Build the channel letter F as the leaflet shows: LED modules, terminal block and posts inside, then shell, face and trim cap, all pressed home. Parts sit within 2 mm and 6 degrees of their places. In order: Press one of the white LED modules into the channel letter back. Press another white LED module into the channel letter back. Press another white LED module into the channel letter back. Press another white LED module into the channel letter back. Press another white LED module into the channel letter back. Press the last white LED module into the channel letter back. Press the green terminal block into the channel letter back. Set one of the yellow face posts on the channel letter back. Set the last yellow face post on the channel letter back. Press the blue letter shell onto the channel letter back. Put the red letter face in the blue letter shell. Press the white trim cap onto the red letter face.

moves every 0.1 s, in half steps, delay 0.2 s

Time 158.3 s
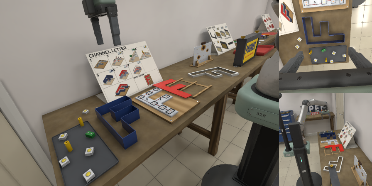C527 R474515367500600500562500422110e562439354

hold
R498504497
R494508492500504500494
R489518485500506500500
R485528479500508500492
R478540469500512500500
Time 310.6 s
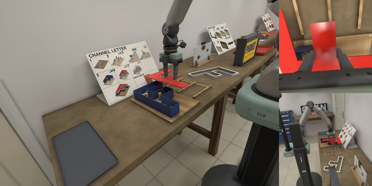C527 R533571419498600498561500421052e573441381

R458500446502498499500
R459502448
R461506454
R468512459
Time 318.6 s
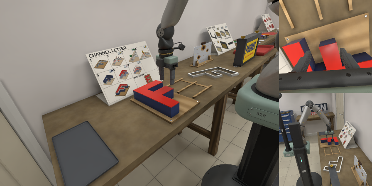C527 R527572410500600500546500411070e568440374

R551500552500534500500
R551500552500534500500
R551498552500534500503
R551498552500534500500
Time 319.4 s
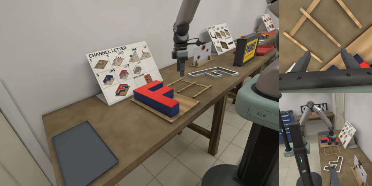C527 R552571435500600500491500400073e574441383

R556500546502534499500
R557500545500534500500
R559502544500534500500
R561502540500534500500
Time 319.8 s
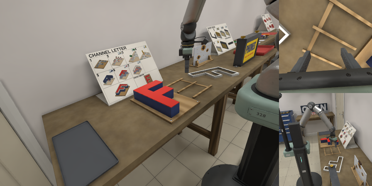C527 R564571446500600500466500406073e577443388

R560500538500532500500
R563500538500534500500
R562500537500534500500
R563500536500534500500
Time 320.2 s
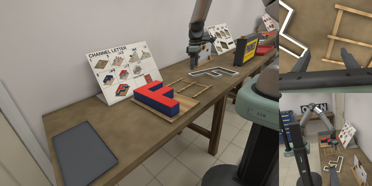C527 R576571454500600500445500416073e580445394

R563500536500534500500
R564500537500534500500
R563502538502534499500
R562502537502534499500
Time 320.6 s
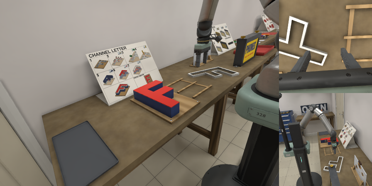C527 R592571463500600500423499437073e584447399

R562504537500534500500
R562512537500532500500
R556524533500530500500
R539540523500524500500
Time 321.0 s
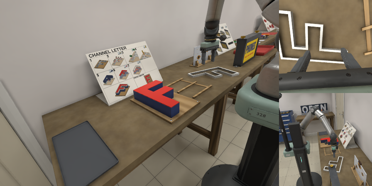C527 R604572470500600500410500456073e587452406

R521552515500512500500
R508550507502504499500
R504540502
R499530498
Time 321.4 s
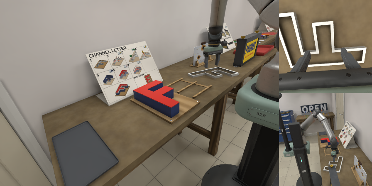C527 R613582476500600500404500473073e590459415

R499518498
R500508500
hold
hold
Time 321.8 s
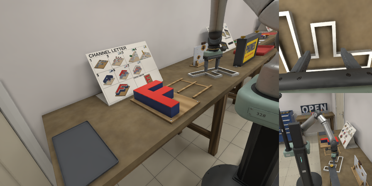C527 R613587476500600500404500473073e590463418

hold
R500504500
R500508500
R498512501
R498516501
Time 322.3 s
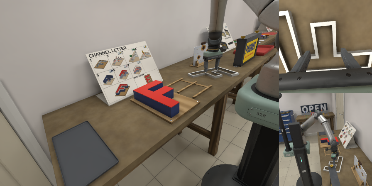C527 R613588476500600500404500473073e590463418

R498520501498500501500
R500520500
R500516500
R500510500
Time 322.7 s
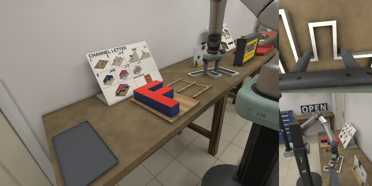C527 R613592476500600500404500473073e590466420

hold
hold
R500500500500500500460
R500500500500500500460
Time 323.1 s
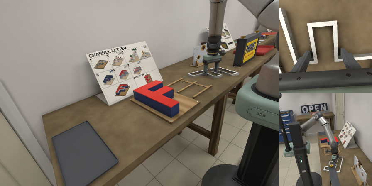C527 R613594476500600500404500473073e590467421

R500500500500500500460
R500500500500500500490
R500500500500500500490
R500500500500500500490
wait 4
R500494500
R500486500
R500478500
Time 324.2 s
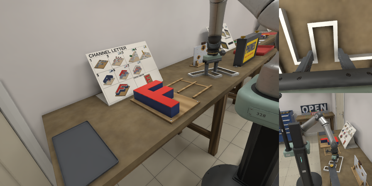C527 R613594476500600500404500473058e590467421

R500470500
R495458496500498500500
R488452494500494500500
R475450486500482500500
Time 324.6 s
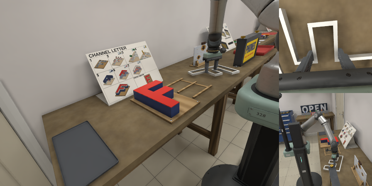C527 R613589476500600500404500473058e590464419

R462456478500472500500
R450466469500468500500
R444478467500466500500
R442486465500466500500
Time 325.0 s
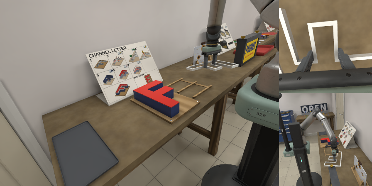C527 R609580474500600500407500463058e588456411

R441490464497466500500
R440490462497466500500
R440490462500466500500
R441490464500466500500
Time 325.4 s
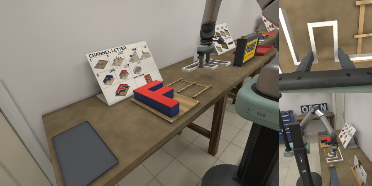C527 R595575465500600500422500438058e585451404

R440490465500466500500
R441490464500466500500
R443490462500466500500
R442492461498466501500
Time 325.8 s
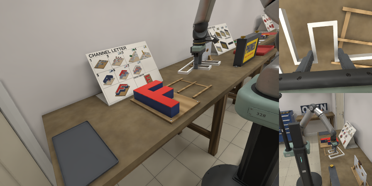C527 R582573457500600499441500419058e582446397

R442492461498466501500
R443494460500466500500
R445494458500466500500
R445496456500466500500
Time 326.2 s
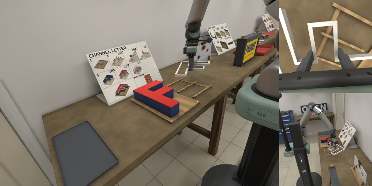C527 R569571448500600499465499407058e579443391

R447496454500466500500
R446496453500468500500
R449498453500468500500
R450500452498466501500
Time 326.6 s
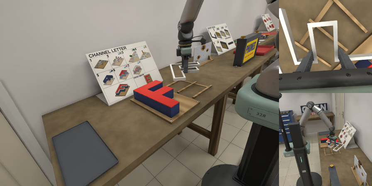C527 R556570439500600500491500400058e577441385

R450500452498466501500
R449500451501466502500
R449500451501466502500
R452498451500466500500
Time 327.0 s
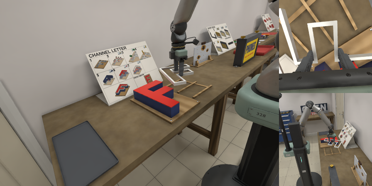C527 R546569429500600499514499401058e575440380

R452498451499466498500
R451500449500466500500
R449500451500468500500
R452500451500472500500
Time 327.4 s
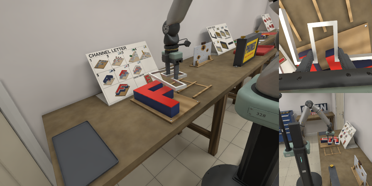C527 R534569417501600500542499409058e572439376

R453502453498478501500
R457506457498488501500
R463510463
R474518474
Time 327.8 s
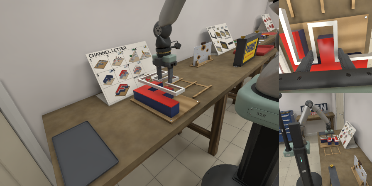C527 R523569406500600500561499421058e568440373

R484522485
R492520493
R498514497
hold
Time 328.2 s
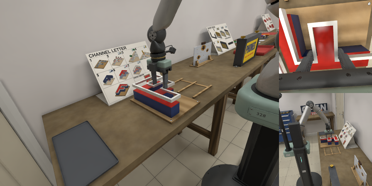C527 R517573400501600499562499422058e563442372

hold
hold
R500502500
R500506500502498499500
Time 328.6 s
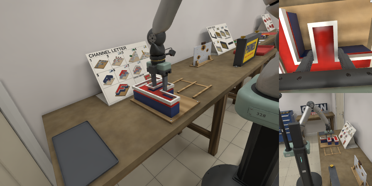C527 R516575399500600499562499422058e562443372

R500506500
R500504500
R500504500501500502500
R498504501
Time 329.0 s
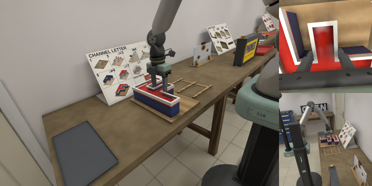C527 R516576399501600500563499422058e561443372

hold
R500500500
hold
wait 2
R502500499
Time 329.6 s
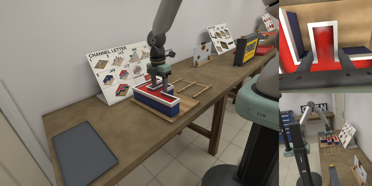C527 R516577399500600500563500422058e560444372

R502502499
hold
R500502500
R500502500
R500504500
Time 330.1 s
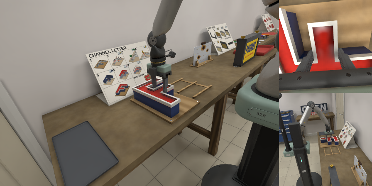C527 R517577399500600500563500422058e560444372

hold
R500502500
R500504500
R500504500
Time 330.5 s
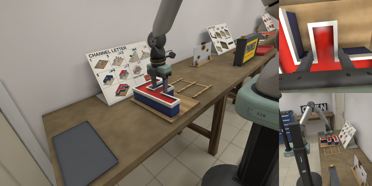C527 R517578399500600500563500422058e560444373

R500504500
R500504500
R500506500
hold
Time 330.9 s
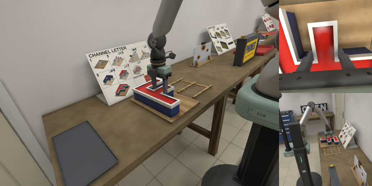C527 R517579399500600500563500422058e559444373

R500504500
R500504500
R500504500
R500504500
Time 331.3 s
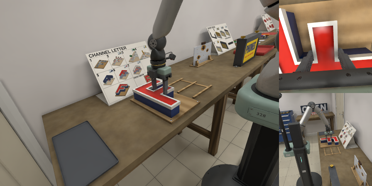C527 R517580399500600500563500422058e559445373

R500504500
R500504500
R500506500
hold
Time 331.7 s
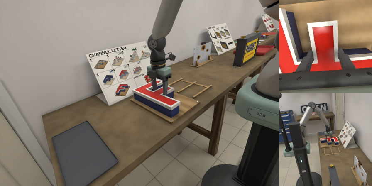C527 R516580399500600500563500422058e558445374

R500500500
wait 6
R500502500
R500504500
R500508500
R500510500
R500512500
R500514500
R500500500500500500500
hold
hold
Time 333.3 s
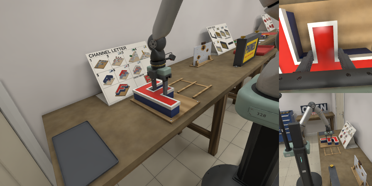C527 R516580399500600500563500422058e558445374

hold
hold
hold
hold
hold
hold
hold
hold
hold
R500498500
hold
R500500500
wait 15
R500500500500500500518
hold
hold
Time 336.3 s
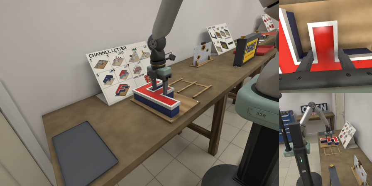C527 R516580399500600500563500422058e558445374

hold
R500498500
R500490500
R500480500
R500464500
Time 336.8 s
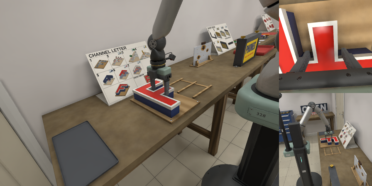C527 R516580399500600500563500422076e558445374

R499450498
R494436492
R486428481500500500511
R470432465
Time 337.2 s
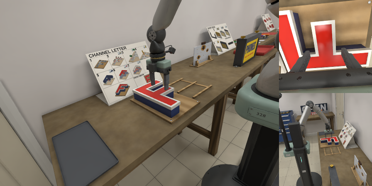C527 R516571399500600500563500422076e563441371

R453442453500500500519
R442456441
R440466435499500498509
R439474433
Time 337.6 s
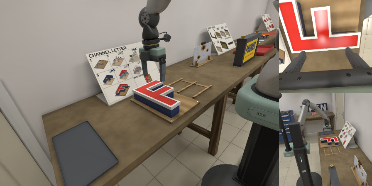C527 R508556390500600500563500422097e569437363

R436480433500500500504
R435482431
R438482432
R443482435
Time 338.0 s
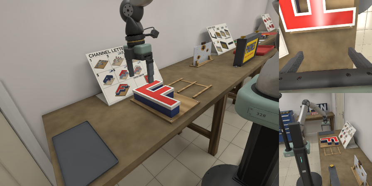C527 R494551375501600500563500422110e565437358

R446484443
R455486451
R465490462
R476492473
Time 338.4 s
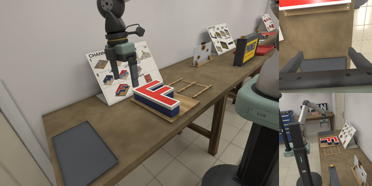C527 R482547361501600500563500422110e559440353

R483496483
hold
R497498500
hold
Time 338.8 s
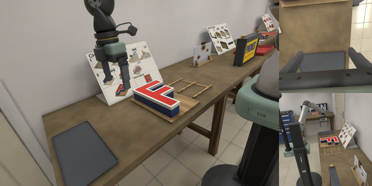C527 R477545356501600500563500422110e555442351

R500500500
hold
hold
hold
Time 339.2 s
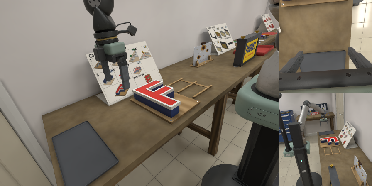C527 R477545356501600500563500422110e555442351

hold
hold
hold
hold
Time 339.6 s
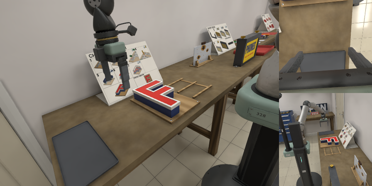C527 R477545356501600500563500422110e555442351

hold
hold
hold
hold
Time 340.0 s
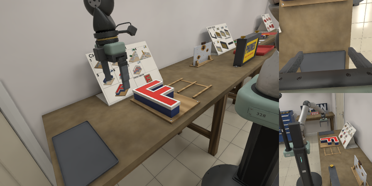C527 R477545356501600500563500422110e555442351

done
